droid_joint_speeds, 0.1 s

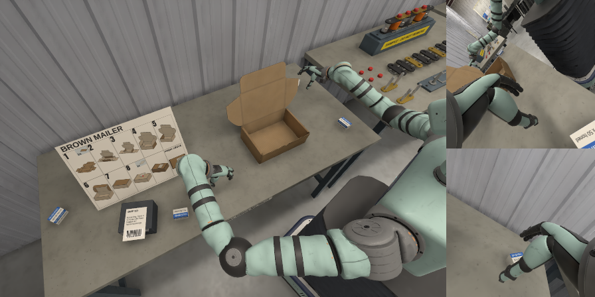R joints 36 43 -2 81 51 -60 46, 661 -394 112, 37 20 -91, 90 -30 30, 78, tips 13 -6 104, 17 85 105, 4 85 105. L joints 54 62 -37 75 146 -110 -49, 505 308 114, 0 -1 -100, 24 97 -1, 55, tips 13 -5 105, 17 -73 105, 3 -73 105. Torso joints 233. Base. Camera 206 541 896, 43 -36 -83, -66 -75 -2

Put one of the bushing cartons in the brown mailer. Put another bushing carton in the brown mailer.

[0.29, -0.43, 0.23, -0.34, -1.08, -0.25, 1.14, 0.03, 0.000, 0.000, 0.000, 0.000, 0.000, 0.000, 0.000, 0.000, 0.000, -0.17, 0.25, 0.09, -0.07, 0.21, -0.17, -0.20, 0.32, 0.000, 0.000, 0.000, 0.000, 0.000, 0.000, 0.000, 0.000, 0.000, 0.000, 0.000, 0.000, 0.00]
